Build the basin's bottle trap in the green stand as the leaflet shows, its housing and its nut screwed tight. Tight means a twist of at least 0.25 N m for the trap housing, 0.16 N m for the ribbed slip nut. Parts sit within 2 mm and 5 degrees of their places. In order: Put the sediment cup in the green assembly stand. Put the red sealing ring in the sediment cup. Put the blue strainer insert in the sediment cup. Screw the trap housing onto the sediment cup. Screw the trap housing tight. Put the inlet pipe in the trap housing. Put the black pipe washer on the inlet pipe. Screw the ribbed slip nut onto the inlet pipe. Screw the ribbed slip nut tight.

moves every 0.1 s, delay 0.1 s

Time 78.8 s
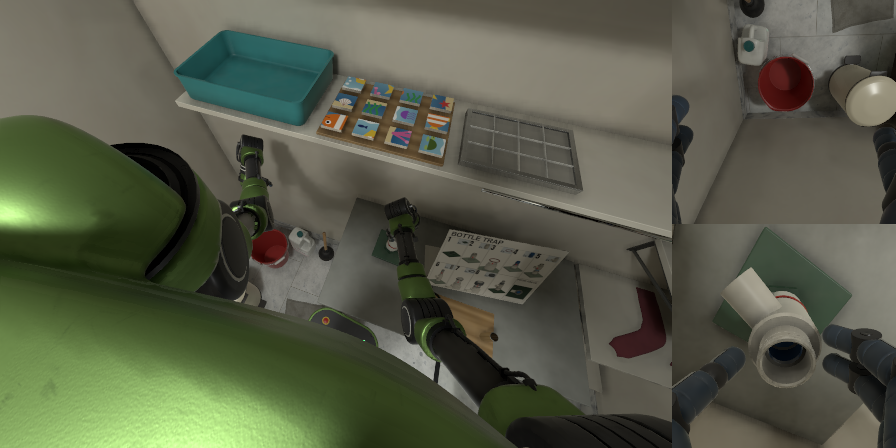C564 R569717346497600497407496462055t500463645i512535646m488535646e555647255 L416708390500600499455500411126t500575645i512426647m488426647e444636323

R501499500502435501500t500501500i500499500m500499500
R501498500503450500500t500509500i500491500m500491500
R501498501503472501500t500512500i500488500m500488500
R501499500502502500500t500512500i500488500m500488500
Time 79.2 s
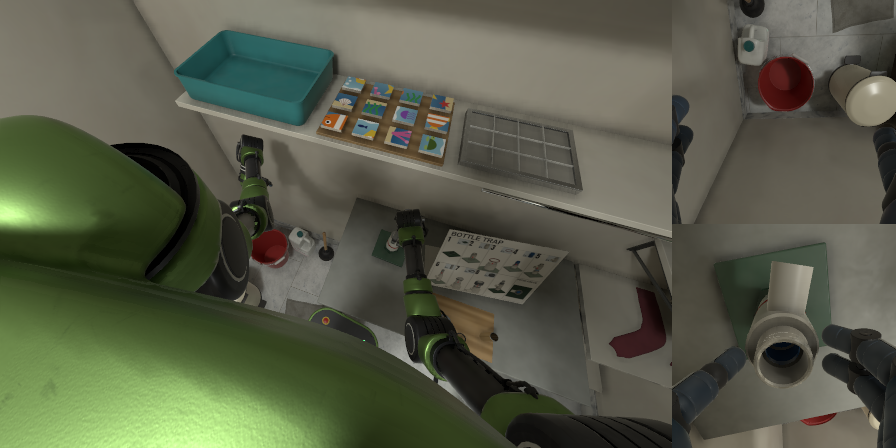C564 R569717346500600496459496409052t500465645i512534646m488534646e557651246 L416708390500600499455500411126t500575645i512426647m488426647e444636323

R500499499501530501500t500511500i500489500m500489500
R500500498500551500500t500506498i500497499m500496499
R501500498500563500500t500513495i500492497m500490497
R501500499500568499500t500521491i500487495m500485494
